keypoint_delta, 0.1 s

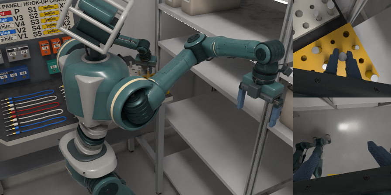R 336 570 796, 0 100 0, 59 0 -81, 110. L 2 835 1584, 12 90 41, 96 0 -28, 17. Base. Camera 936, 0 54 84, 100 1 0

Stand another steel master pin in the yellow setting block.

R500500500 L515503466484500504516500495 B500500500
